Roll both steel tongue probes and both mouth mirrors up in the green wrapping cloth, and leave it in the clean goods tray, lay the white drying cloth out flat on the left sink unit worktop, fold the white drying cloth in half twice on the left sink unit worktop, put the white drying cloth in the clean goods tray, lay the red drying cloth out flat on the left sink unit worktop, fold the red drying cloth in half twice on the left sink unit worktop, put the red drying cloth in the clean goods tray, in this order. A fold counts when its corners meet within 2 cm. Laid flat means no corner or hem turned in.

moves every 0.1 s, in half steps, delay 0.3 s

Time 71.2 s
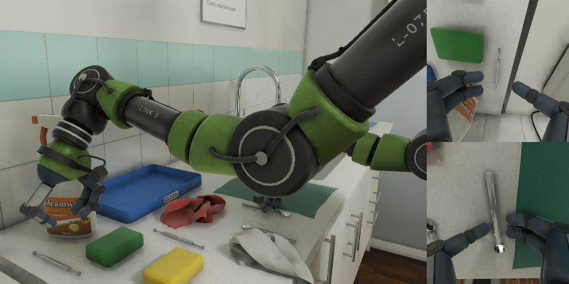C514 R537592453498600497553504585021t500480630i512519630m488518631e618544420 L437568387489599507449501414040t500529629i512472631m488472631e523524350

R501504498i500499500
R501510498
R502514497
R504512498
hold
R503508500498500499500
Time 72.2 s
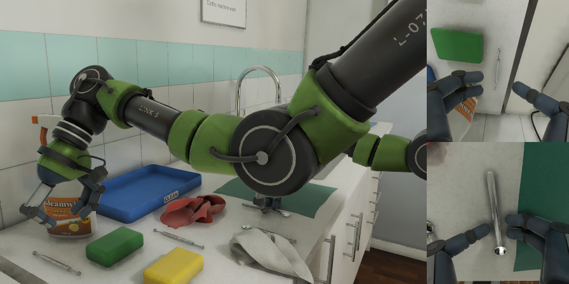C514 R537593453498600497553504585019t500482629i512518630m488518630e618544420 L437568387489599508449501414040t500529629i512472631m488472631e523523350

Rt500499502
Ri500501501
hold
Ri500501501m500500501
hold
Rt500498502
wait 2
Rt500504501i500495501m500495501
R503506500i500495500m500495500
Rt500505500i500495500m500495500
Rt500505500i500495500m500495500
Rt500505500i500495500m500495500
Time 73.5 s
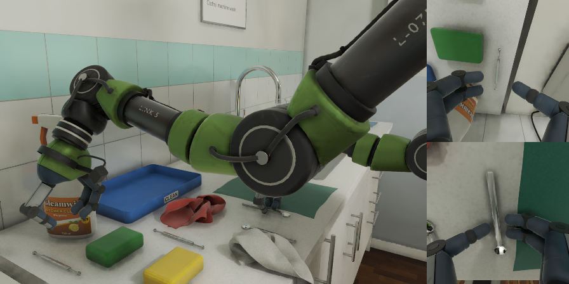C514 R537593453498600496553504585017t500482630i512516631m488516631e618544420 L437568387489599508449501414040t500529629i512472631m488472631e523523350

Ri500495500m500495500
R506506499t500499501i500495500m500498500
Rt500501499i500499499
Rm500499499
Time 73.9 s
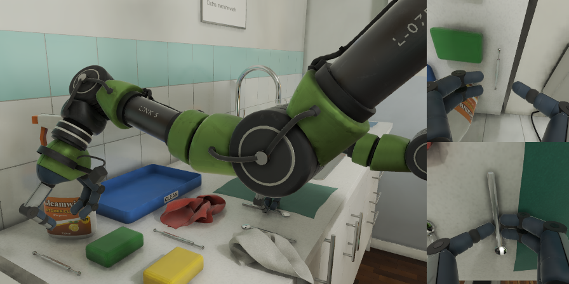C514 R536593453498600497553504585006t500488629i512510631m488510631e618544420 L437568387489599508449501414040t500529629i512472631m488472631e523523350

hold
R504506498
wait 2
R504504498
R504502498
R504498498
R504494498
R504488498
R503482500
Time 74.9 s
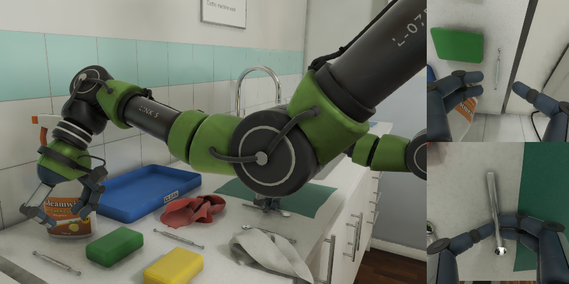C514 R537593453498600497553504585005t500488628i512510630m488510630e618544420 L437568387489599507449501414040t500529629i512472631m488472631e523524350

R503478500
R501478498
R501482498
hold
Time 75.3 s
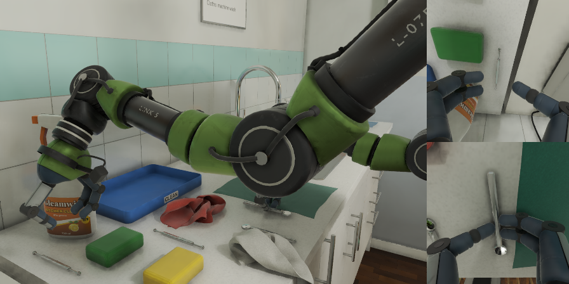C514 R537591453498600497553504585005t500487629i512510630m488510630e618544420 L437568387489599507449501414040t500529629i512472631m488472631e523524350

hold
hold
hold
R505496504500506500500
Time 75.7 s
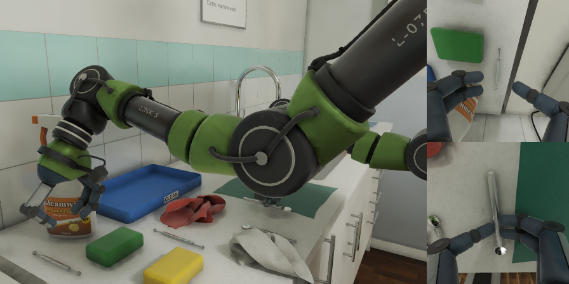C514 R537589453498600497553504585005t500487629i512510630m488510630e618544420 L437568387489599507449501414040t500529629i512472631m488472631e523524350

R507492508503514500500
R512486514504524498500
R514482518504534498500
R515480522504538498500
R517482524504542498500
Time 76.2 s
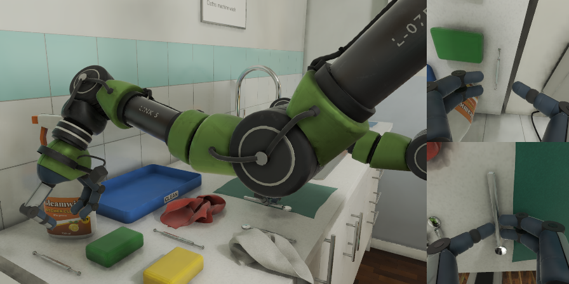C514 R538588454498600497558503581005t500487629i512510630m488510630e619545419 L437568387489599507449501414040t500529629i512472631m488472631e523524350

R519486525504542498500
R520492526501542498500
R522496527501542498500
R522498527500542500500
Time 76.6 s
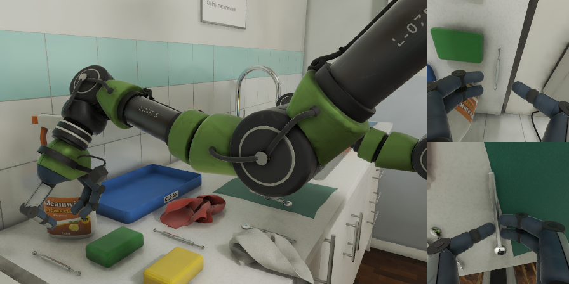C514 R540585458499600500575501566005t500487629i512510630m488510630e621545418 L437568387489599507449501414040t500529629i512472631m488472631e523524350

R522500527502542501500
R520500526502542501500
R520500526502542501500
R520502526500542500500
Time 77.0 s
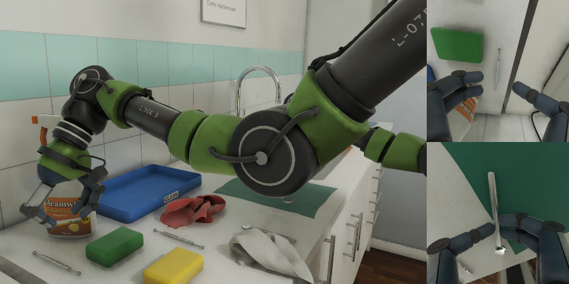C514 R543585463500600500589500547005t500487629i512510630m488510630e624546416 L437568387489599507449501414040t500529629i512472631m488472631e523524350

R522500527500542500500
R520500529500542500500
R522500527500542500500
R520502526501542498500
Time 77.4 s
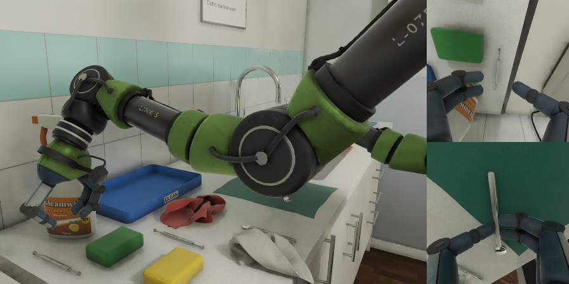C514 R547586467500600500597500524005t500487629i512510630m488510630e627546415 L437568387489599507449501414040t500529629i512472631m488472631e523523350

R520502526500542500500t500501500
R501498498500498500500t500502502i500498501m500497501
Rt500503502i500496501m500496501
Rt500504501m500496501
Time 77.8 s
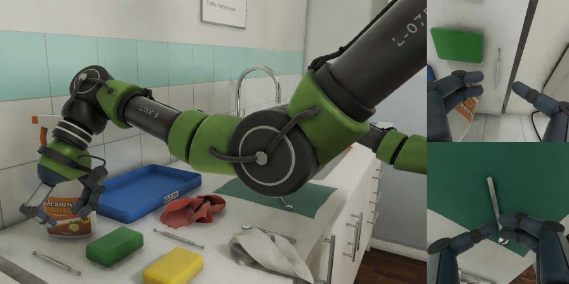C514 R550586472500600500600500501003t500489628i512509630m488509630e629546413 L437568387489599507449501414040t500529629i512472631m488472631e523523350

Ri500499500m500499500
Rt500503498i500498499m500498499
Ri500498499m500498499
R502502497500496503500t500501499i500499499m500499499
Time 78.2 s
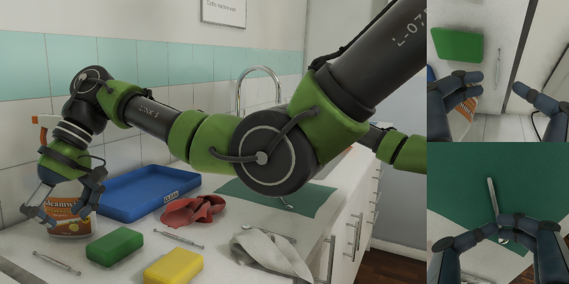C514 R549586471500600500600500507000t500492630i512506631m488505631e628546414 L437568387489599507449501414040t500529629i512472631m488472631e523523350

R502508497500492503500t500499500i500501500m500501500
R505514497501486506500t500490501i500510500m500510500
R505520497501484506500t500489501i500511500m500511500
R505520497499486504500
R504520498t500496500
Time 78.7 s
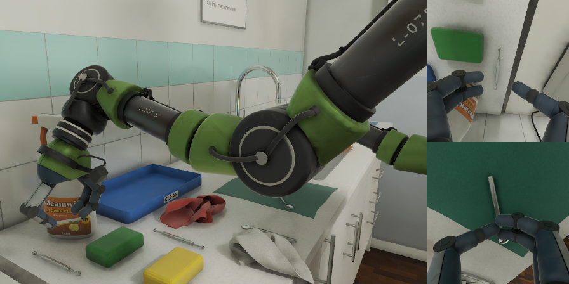C514 R549586471499600500599501510000t500493629i512506630m488505630e629546413 L437568387489599507449501414040t500529629i512472631m488472631e523523350

R503516500
R501512498
R501508498
hold
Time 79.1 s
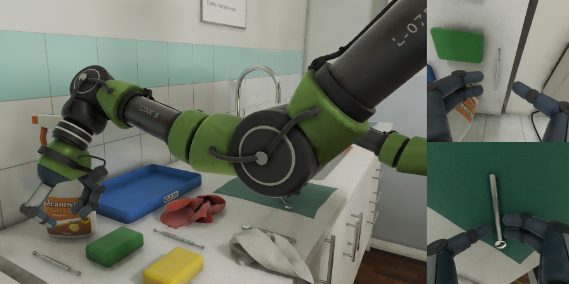C514 R549590470497600499599503517015t500483629i512516630m488515630e630546413 L437568387489599507449501414040t500529629i512472631m488472631e523523350

hold
hold
hold
R501502498
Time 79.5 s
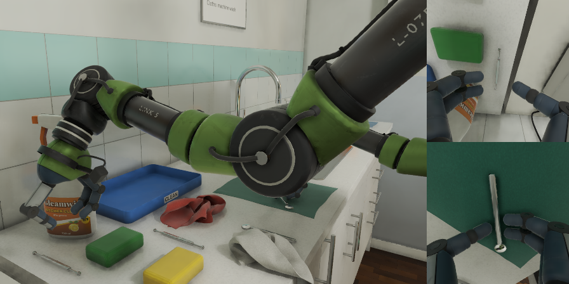C514 R549591470497600499598503517016t500483629i512516630m488516630e630546413 L437568387489599507449501414040t500529629i512472631m488472631e523523350

R501508498
R501510498
R501510498
R501508498
R501506498
R503508500
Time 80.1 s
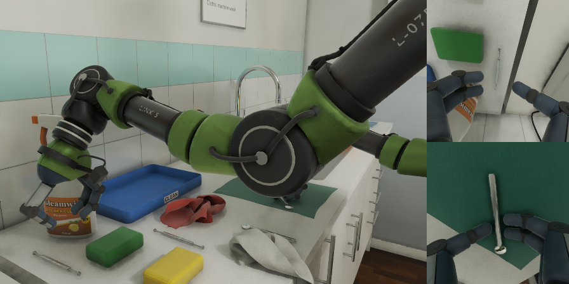C514 R549593470497600499598503517016t500483629i512516630m488516630e630546413 L437568387489599507449501414040t500529629i512472631m488472631e523523350

R503506500t500499501
Ri500500501
Rm500501501
Rt500499502
hold
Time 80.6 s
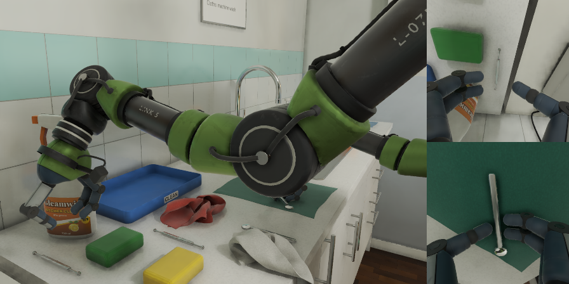C514 R549593470496600499598504517015t500484629i512516630m488516630e630546413 L437568387489599508449501414040t500529629i512472631m488472631e523523350

hold
Rt500504501i500495500m500496500
Rt500504499i500497499m500497499
Rt500509495i500492497m500492497
Rt500513492i500490495m500489495
Rt500510494i500492496m500492496
Rt500505498i500496499m500496499
R501504498t500503500i500497500m500497500
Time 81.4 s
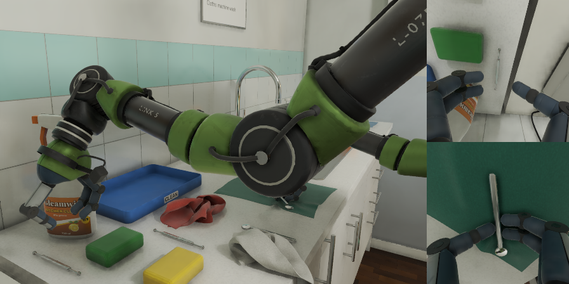C514 R549593470497600499598503517005t500489627i512511629m488511629e630547413 L437568387489599507449501414040t500529629i512472631m488472631e523523350

Rt500502500
hold
hold
R501498498t500502500i500498500m500498500
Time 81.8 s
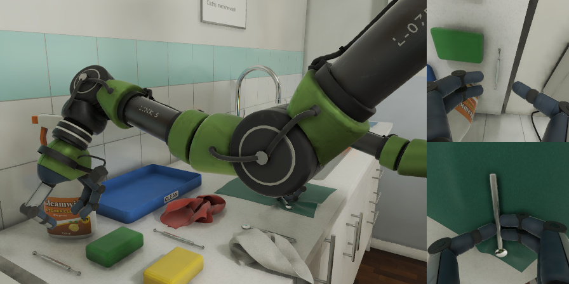C514 R549593470497600499598503517004t500490627i512511629m488511629e630546413 L437568387489599507449501414040t500529629i512472631m488472631e523523350

R501492498
R501486498
R501480498
Rt500501500i500498500m500498500
Ri500499500m500499500
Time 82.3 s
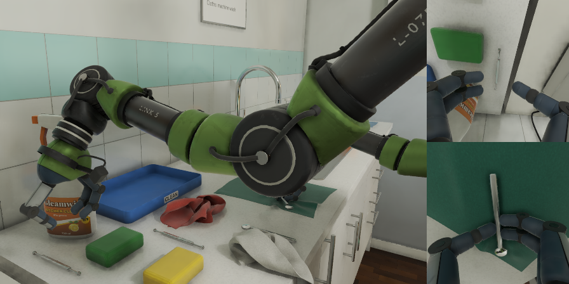C514 R549593470497600499598503517004t500489628i512511630m488511630e630547413 L437568387489599507449501414040t500529629i512472631m488472631e523523350

R503494500t500500499
Rt500500499
Ri500500499m500500499
R501498498t500499501i500501500m500501500
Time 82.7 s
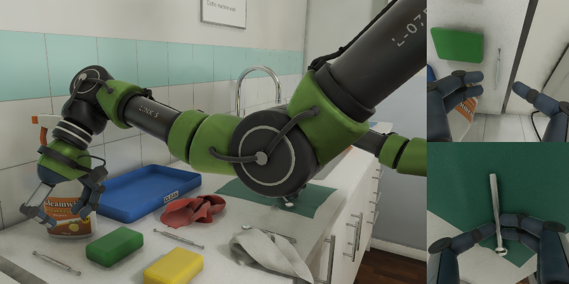C514 R549591470497600499598503517005t500489629i512511630m488511630e629546413 L437568387489599507449501414040t500529629i512472631m488472631e523524350

hold
hold
hold
hold
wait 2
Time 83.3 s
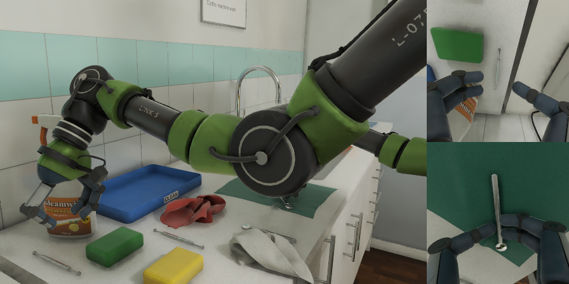C514 R549591470497600499598503517006t500488629i512511630m488511630e629546413 L437568387489599507449501414040t500529629i512472631m488472631e523523350

R503500502t500496500i500504500m500504500
R506500505
R506504505
R506508502
hold
R501504498
hold
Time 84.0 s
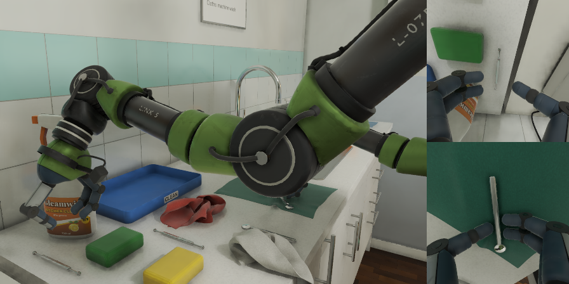C514 R550591471497600499598503517013t500484629i512515630m488515630e630546413 L437568387489599507449501414040t500529629i512472631m488472631e523523350

hold
hold
R501502498502498501500
R501506498
R501510498
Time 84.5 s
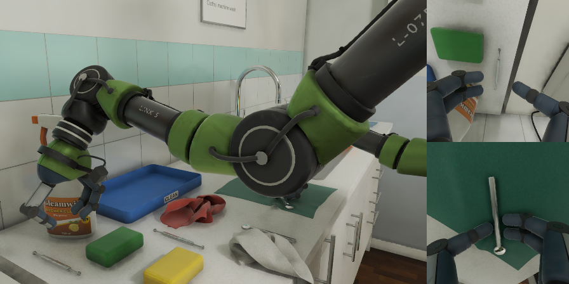C514 R550592471497600499598503517014t500484629i512515630m488515630e630546413 L437568387489599507449501414040t500529629i512472631m488472631e523523350

R501510498
R501508498
Rt500500501i500500501m500500501
hold
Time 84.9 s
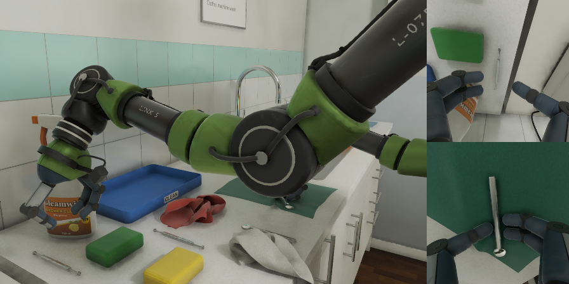C514 R550593471496600500598504518013t500485629i512515630m488515630e630546413 L437568387489599507449501414040t500529629i512472631m488472631e523523350

hold
Rt500504501i500496501m500496501
hold
Rt500504500i500495500m500495500
Rt500504500i500495500m500495500
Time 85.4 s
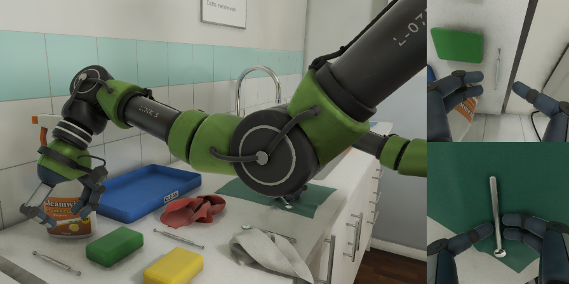C514 R550593471496600500598504518012t500485629i512514630m488514630e630546413 L437568387489599508449501414040t500529629i512472631m488472631e523523350

Rt500501500i500499500m500499500
Rt500502499i500499499m500499499
Ri500499499m500499499
hold
hold
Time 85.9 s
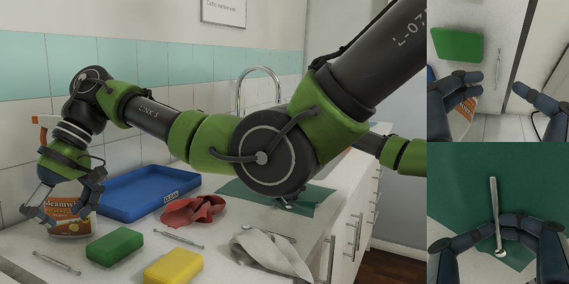C514 R549593471496600500598504518005t500488629i512510630m488510630e630546413 L437568387489599508449501414040t500529629i512472631m488472631e523523350

R504494498
R506484499500502500500
R508478506500514500500t500502500
R512476514500528500500
R515482520500540500500m500499500
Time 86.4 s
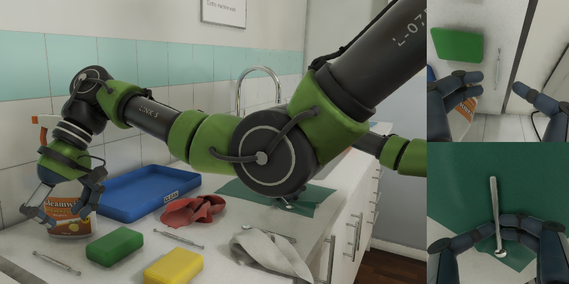C514 R550593471496600500598504518005t500488629i512510630m488510630e630547413 L437568387489599507449501414040t500529629i512472631m488472631e523523350

R517486524500546500500
R519492525500548500500
R517494526500550500500
R517498526501550498500
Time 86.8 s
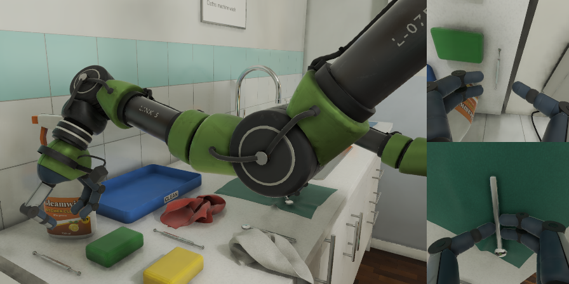C514 R552590474496600500600504499005t500488630i512510630m488510631e631547412 L437568387489599507449501414040t500529629i512472631m488472631e523524350

R517500526501550498500
R517502524501548498500
R515506522502544501500
R514506518502538501500
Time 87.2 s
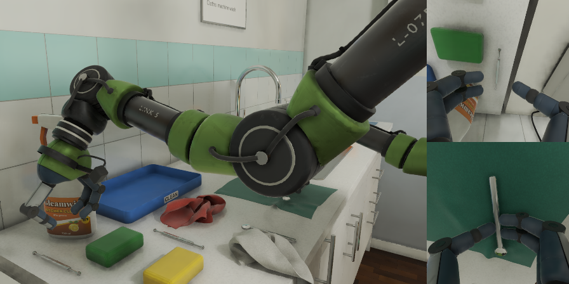C514 R555589478497600501596503472005t500488630i512510630m488511631e632547411 L437568387489599507449501414040t500529629i512472631m488472631e523523350

R513508516500530500500
R508504509500520500500
hold
hold
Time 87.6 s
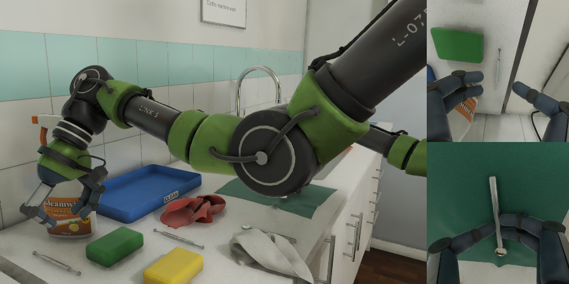C514 R557590482497600502587503451005t500488630i512510630m488511631e633547410 L437568387489599507449501414040t500529629i512472631m488472631e523523350

hold
hold
hold
hold
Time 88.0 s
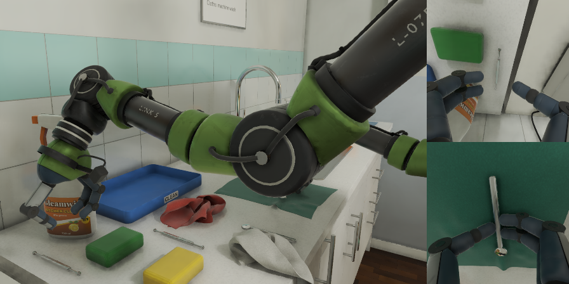C514 R557591482497600502585503447005t500488630i512510630m488511631e633547410 L437568387489599507449501414040t500529629i512472631m488472631e523523350

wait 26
R503502500
R503506500i500499500
Rt500501500m500499500
R501504498t500499500i500501500m500501500
Rt500498500i500502500m500502500
Rt500496500i500504500m500504500
Rm500504500
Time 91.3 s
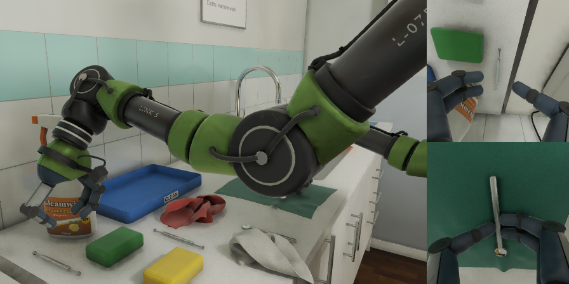C514 R557592483497600502585503447006t500488630i512511631m488511631e633547410 L437568387489599507449501414040t500529629i512472631m488472631e523523350

Rt500497500i500503500
hold
hold
hold
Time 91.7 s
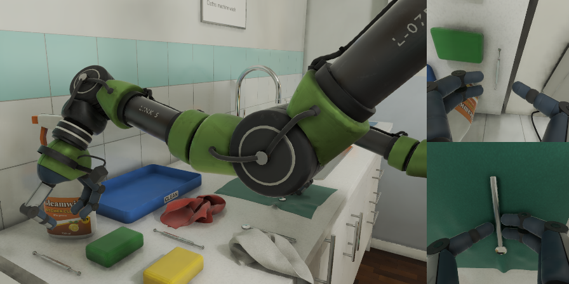C514 R557592482497600502585503447012t500485630i512514631m488514631e633547410 L437568387489599507449501414040t500529629i512472631m488472631e523523350

R501486498t500499500i500501500m500501500
R499474494t500498500i500502500m500502500
R497456490500498500500
R494448485501494498500
R488456473501482498500
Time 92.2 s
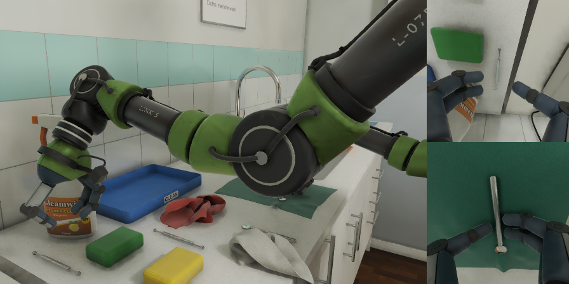C514 R557590482497600502585503447016t500483630i512516631m488516631e633547410 L437568387489599507449501414040t500529629i512472631m488472631e523523350

R484470459501470498500
R481484450500460500500
R479490445500456500500
R478492444498452499500
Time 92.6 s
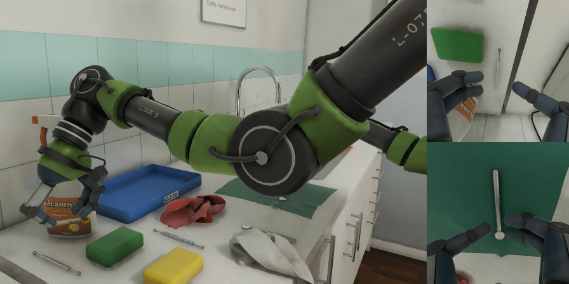C514 R555584479498600502589503454018t500482630i512517631m488517631e633547410 L437568387489599507449501414040t500529629i512472631m488472631e523523350

R478492444498452499500
R478492444498452499500
R478494444500452500500
R478494444500452500500
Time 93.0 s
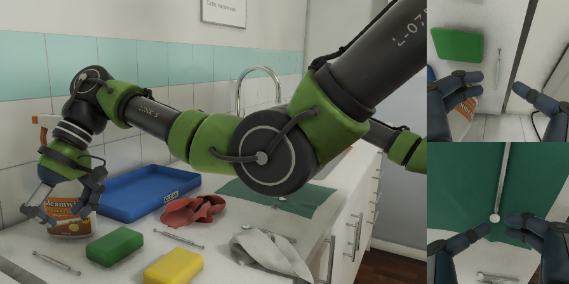C514 R551582470498600502598502478018t500482630i512517631m488517631e633547409 L437568387489599507449501414040t500529629i512472631m488472631e523523350

R479494443498452499500
R479494443498454499500
R479494443498454499500
R478494444498454499500
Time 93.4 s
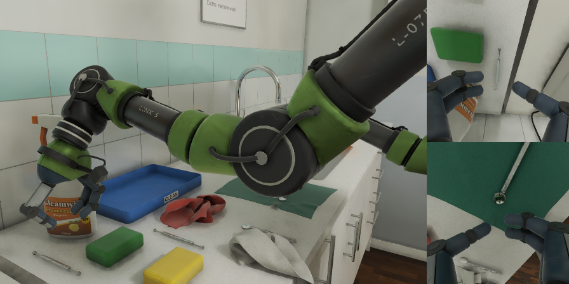C514 R548581461499600501600501505018t500482630i512517631m488517631e632547409 L437568387489599507449501414040t500529629i512472631m488472631e523523350

R478494444500452500500
R478492444500452500500
R479492443498452499500
R479492443498452499500
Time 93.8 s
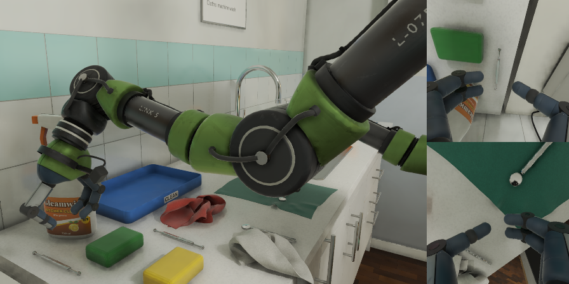C514 R544581452499600501595500531018t500482630i512517631m488517631e631547410 L437568387489599507449501414040t500529629i512472631m488472631e523523350

R479494443498452499500
R478494444498454499500
R476498440498454499500
R473510428497454500500
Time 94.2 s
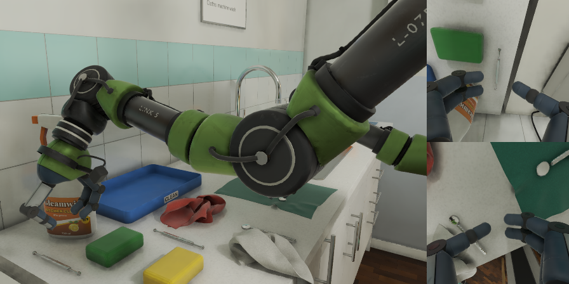C514 R540580443500600501583500555018t500482630i512517631m488517631e628546412 L437568387489599507449501414040t500529629i512472631m488472631e523523350

R469524417496456502500
R471540421495464503500
R477548436496474505500
R487546462
